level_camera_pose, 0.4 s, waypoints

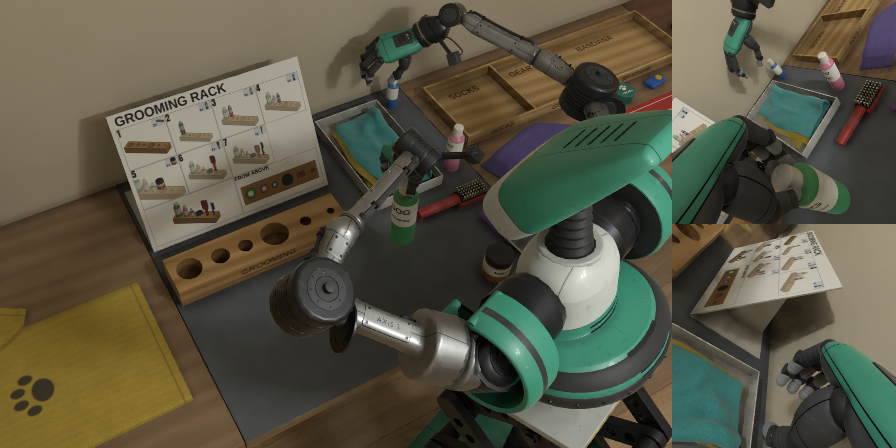R 133 1110 1344, -25 96 14, -94 -21 -27, 40, tips 15 20 124, 21 74 125, 4 74 125, -13 74 122, -28 76 109. L 168 1047 958, 1 100 0, 2 0 -100, 21, tips 15 -31 124, 21 -67 125, 3 -67 126, -13 -61 122, -28 -63 109. Base. Camera 1272, 2 77 63, 100 -3 0
R533778586475596514406479473040t500500500i500500500m500500500r500500500l500500500 L542762490501600500502500400021t500500500i500500500m500500500r500500500l500500500 B500500500

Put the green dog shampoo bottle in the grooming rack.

Rr500499500 L505759480500600500543500410006t502475491i499515495m501511496r500499500
